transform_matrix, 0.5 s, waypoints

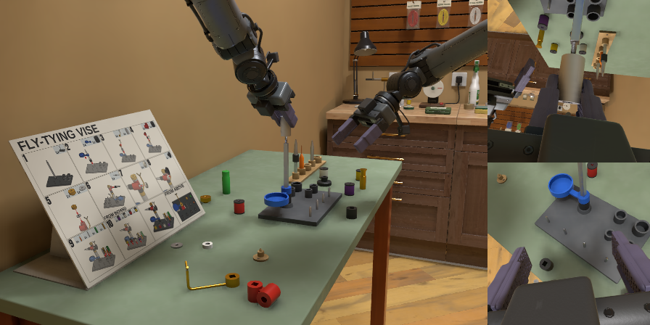R 153 -257 174, 61 46 -64, 60 -80 0, 94. L 300 -195 237, -24 -68 -69, 94 -34 1, 24. Base. Camera 58 954 424, 29 -93 -24, -96 -29 -3
right matrix: 0.512 0.602 0.613 0.153 0.385 -0.798 0.463 -0.257 0.768 -0.001 -0.641 0.174; gripper: 0.094
left matrix: 0.240 0.940 -0.243 0.300 0.649 -0.341 -0.680 -0.195 -0.722 0.005 -0.692 0.237; gripper: 0.024
base: 0.000 0.000 0.000

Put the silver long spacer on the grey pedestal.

right matrix: 0.512 0.602 0.613 0.153 0.385 -0.798 0.463 -0.257 0.768 -0.002 -0.641 0.174
left matrix: 0.239 0.940 -0.243 0.299 0.649 -0.341 -0.680 -0.195 -0.722 0.005 -0.692 0.225; gripper: 0.001
